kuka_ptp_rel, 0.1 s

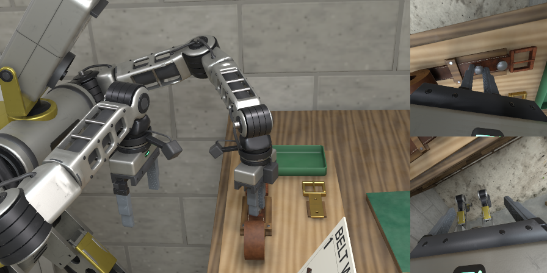R joints 112 39 -81 117 -64 102 -98, 330 -117 162, 0 0 -100, 0 -100 0, 110. L joints 108 19 -109 79 -71 81 44, 504 75 42, 1 0 -100, 20 98 0, 21. Torso joints 255. Camera 740 -880 764, -30 82 -48, 95 31 -6

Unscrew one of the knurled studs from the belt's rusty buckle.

R: PTP_REL {A1 0.07, A2 -0.01, A3 0.04, A4 -0.02, A5 0.07, A6 0.05, A7 0.02}
L: PTP_REL {A1 0.99, A2 -0.33, A3 -1.39, A4 -0.15, A5 1.40, A6 -0.70, A7 12.02}
L: GRIP(0.0)
